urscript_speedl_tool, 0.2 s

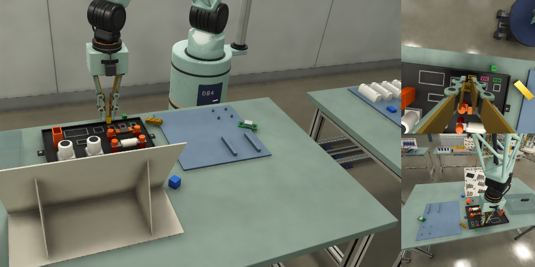R -245 749 1191, -2 100 0, 93 2 37, 13. Base. Camera 1617, 5 56 83, 100 -10 0

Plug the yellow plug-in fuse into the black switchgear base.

speedl(in_tool([-0.014, 0.036, 0.030, 0.00, 0.00, -0.07]), a=5)
rq_move(255)
set_base([0.000, 0.000, 0.00])
